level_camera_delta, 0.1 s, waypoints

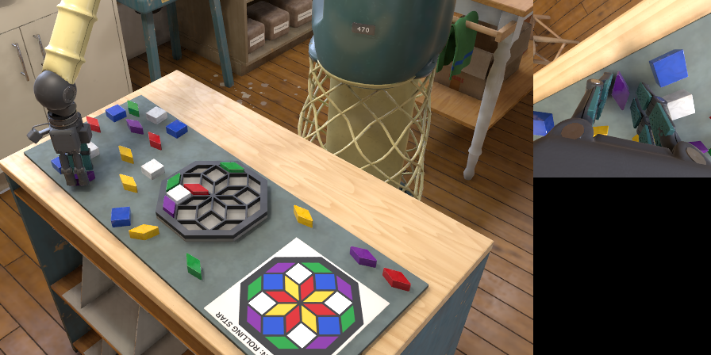R -455 944 1099, 1 100 0, -3 0 100, 42. Base. Camera 987, -1 66 75, 100 1 0

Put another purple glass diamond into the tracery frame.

R500499499500500500500 B500500500
